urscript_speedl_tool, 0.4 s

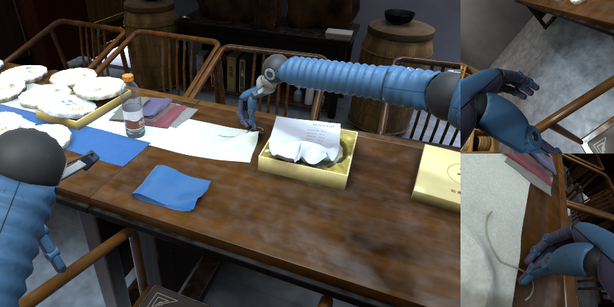R 76 635 1136, 6 100 -7, -68 9 73, 15, tips 14 27 144, 23 57 142, 6 57 143, -10 58 138. L -326 470 419, 0 100 0, 92 0 -39, 116, tips 15 27 139, 23 -111 142, 6 -111 142, -11 -111 137. Camera 652, 0 55 83, 100 0 0

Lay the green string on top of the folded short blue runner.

speedl(in_tool([-0.002, 0.001, 0.003, 0.00, 0.00, 0.00]), a=5) # right
rq_move(242) # right
set_thumb([-0.001, 0.016, -0.002]) # right
set_index([0.000, -0.010, -0.001]) # right
set_middle([0.003, -0.011, -0.002]) # right
set_ring([0.000, -0.013, 0.000]) # right
speedl(in_tool([0.000, 0.000, 0.000, 0.00, 0.00, 0.00]), a=5) # left
rq_move(0) # left
set_thumb([0.000, 0.000, 0.000]) # left
set_index([0.000, 0.000, 0.000]) # left
set_middle([0.000, 0.000, 0.000]) # left
set_ring([0.000, 0.000, 0.000]) # left
